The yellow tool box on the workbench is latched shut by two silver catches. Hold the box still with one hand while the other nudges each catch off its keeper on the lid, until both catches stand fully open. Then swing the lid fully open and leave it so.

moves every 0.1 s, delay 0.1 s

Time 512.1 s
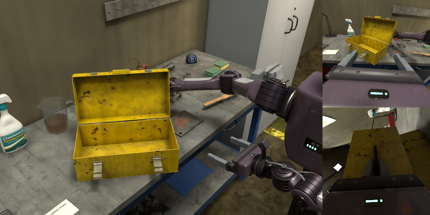C533 R460669541426485434503597474033e586658548 L553660441432514572572500569110e655652338

hold
hold
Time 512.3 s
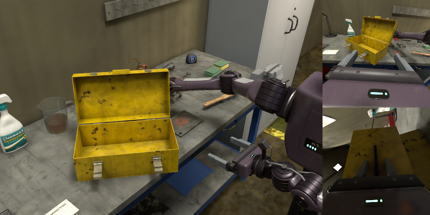C533 R460669541426485434504597474049e586658548 L553660441432514572572500569110e655652338

R503501502
R508501506
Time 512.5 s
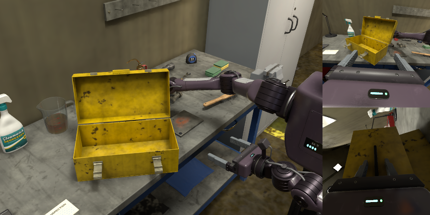C533 R461669541426485434504597474049e586658548 L553660441432514572572500569110e655652338

R516502512500500500540
R525502519500500500540
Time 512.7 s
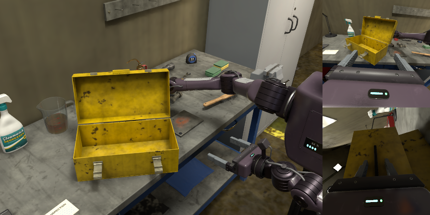C533 R465670545426485434504597474049e589658549 L553660441432514572572500569110e655652338

R533501525500500500540
R537494525500500500540
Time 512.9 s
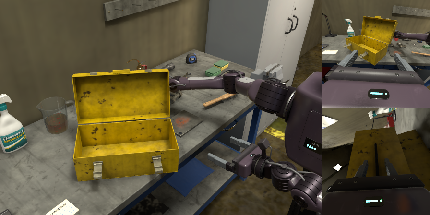C533 R470670549426486434504597475049e593657550 L553660441432514572572500569110e655652338

R538487522499500500540
R538483519499500501540
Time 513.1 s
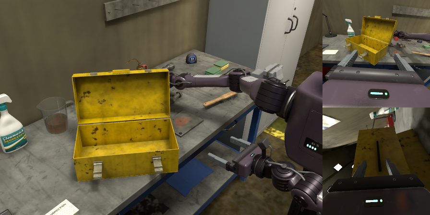C533 R480666555426485435504596474079e600656551 L553660441432514572572500569110e655652338

R535483518500500501538
R527486514
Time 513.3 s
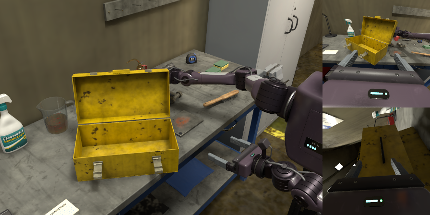C533 R488662559426485435503597474101e607654552 L554660441432514572572500569110e655652338

R518491510 L501501501
R509496505
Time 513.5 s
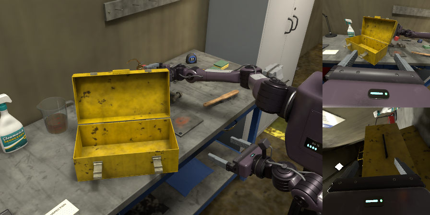C533 R490661560426485435503597474110e610653552 L553660441432514572572500569110e655652338

R504499502
hold
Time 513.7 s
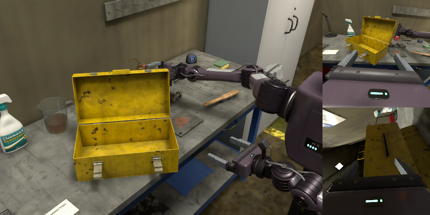C533 R491661561426485435503597474110e610653552 L553660441432514572572500569110e655652338

hold
hold
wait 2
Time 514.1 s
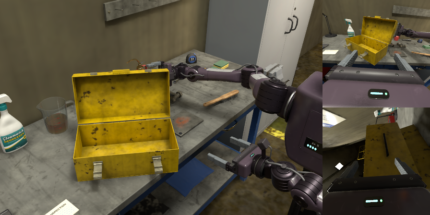C533 R491661561426485434503597474110e610653552 L553660441432514572572500569110e655652338

hold
R502500501
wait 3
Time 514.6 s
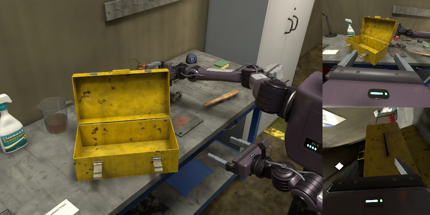C533 R491661561426485434503597474110e610653552 L553660441432514572572500569110e655652338

hold
hold
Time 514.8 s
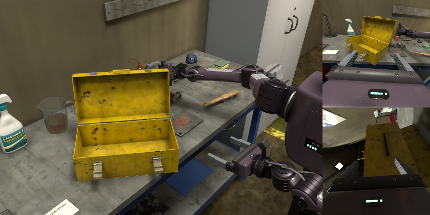C533 R491661561426485434503597474110e610653552 L553660441432514572572500569110e655652338

hold
hold
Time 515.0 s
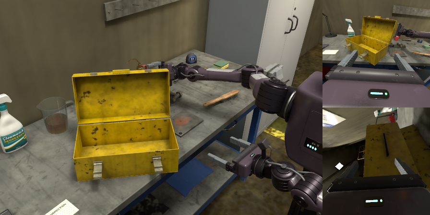C533 R491661561426485434503597474110e610653552 L553660441432514572572500569110e655652338

hold
hold
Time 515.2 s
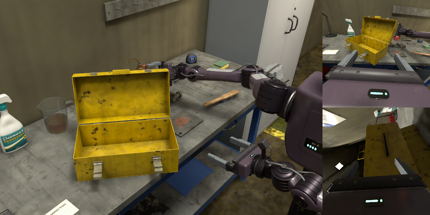C533 R491661561426485434503597474110e610653552 L553660441432514572572500569110e655652338

done
